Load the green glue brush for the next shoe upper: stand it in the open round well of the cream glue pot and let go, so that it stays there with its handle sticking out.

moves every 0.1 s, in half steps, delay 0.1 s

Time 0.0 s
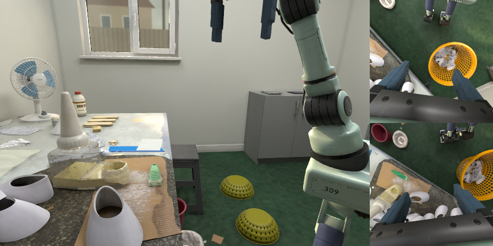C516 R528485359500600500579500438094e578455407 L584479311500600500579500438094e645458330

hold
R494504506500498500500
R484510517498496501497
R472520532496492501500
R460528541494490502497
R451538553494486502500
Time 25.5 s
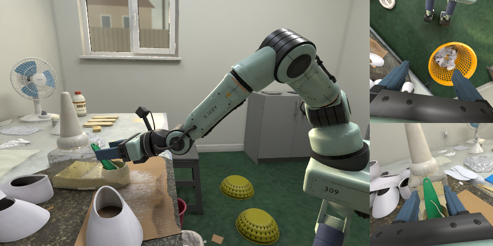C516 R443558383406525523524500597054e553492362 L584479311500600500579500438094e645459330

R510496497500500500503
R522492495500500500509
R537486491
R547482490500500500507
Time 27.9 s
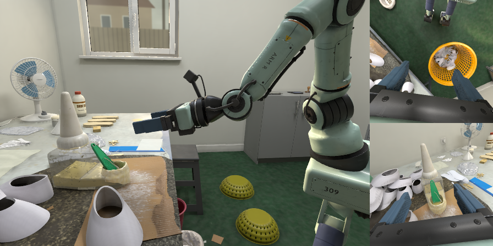C516 R475534374406525524525500597094e579463370 L584479311500600500579500438094e645459330

hold
hold
hold
hold
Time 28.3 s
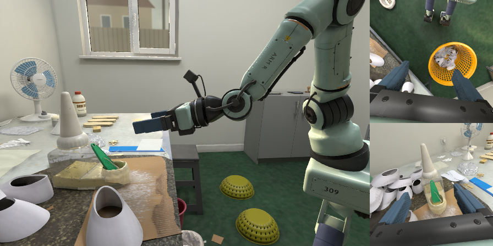C516 R475534374406525524525500597094e579463370 L584479311500600500579500438094e645459330

hold
hold
hold
hold
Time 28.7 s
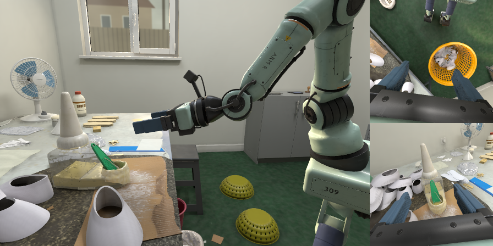C516 R475534374406525524525500597094e579463370 L584479311500600500579500438094e645459330

done
